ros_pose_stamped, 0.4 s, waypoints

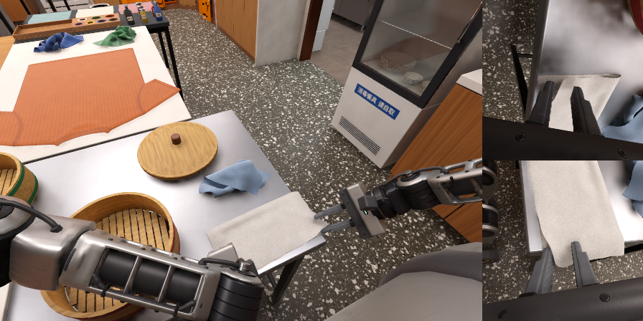R 273 -322 798, 32 62 -72, 91 2 42, 24. L 261 -73 802, 42 -10 -90, 91 2 42, 23. Base. Head -24 48. Camera 112 -32 1320, 61 -27 -74, -41 -91 0
right_pose: {position: {x: 0.2727, y: -0.3224, z: 0.7981}, orientation: {x: -0.595, y: -0.710, z: -0.368, w: 0.083}}
right_gripper: {position: 0.0238}
left_pose: {position: {x: 0.2614, y: -0.0725, z: 0.8022}, orientation: {x: 0.690, y: 0.689, z: 0.118, w: 0.190}}
left_gripper: {position: 0.0235}
base: {forward: 0.0000, left: 0.0000, turn_left: 0.000}
head: {pan: -0.419, tilt: 0.839}

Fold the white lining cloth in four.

right_pose: {position: {x: 0.2691, y: -0.3274, z: 0.8040}, orientation: {x: -0.595, y: -0.710, z: -0.366, w: 0.083}}
right_gripper: {position: 0.0278}
left_pose: {position: {x: 0.2573, y: -0.0718, z: 0.8072}, orientation: {x: 0.690, y: 0.689, z: 0.118, w: 0.190}}
left_gripper: {position: 0.0275}
base: {forward: -0.0003, left: 0.0000, turn_left: 0.000}
